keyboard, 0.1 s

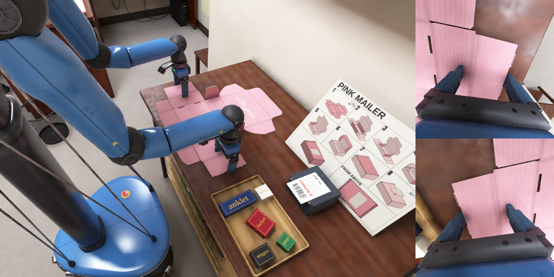R 86 750 546, -2 100 3, -42 -3 91, 92. L -104 749 954, 2 100 -3, -42 3 91, 92. Base. Camera 764, 2 76 65, 100 -3 0

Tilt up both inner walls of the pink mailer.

R> a1 r6 w1 x2 L> d1 r6 s1 x2
